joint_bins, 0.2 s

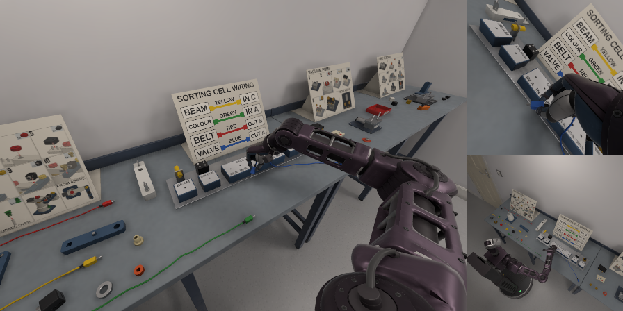R joints 52 78 -48 107 75 -60 14, 485 -342 88, 0 -2 -100, 97 24 0, 1, tips 12 30 104, 16 50 105, 5 38 52, -8 36 47, -18 35 43. Torso joints 570. Base. Head -30 38. Camera 125 -47 503, 68 -40 -62, -51 -86 0

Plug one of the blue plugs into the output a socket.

133 122 127 125 108 122 114 1 128 128 128 128 128 128 128 128 128 128 128 128 128 128 128 128 128 128 128 128 128
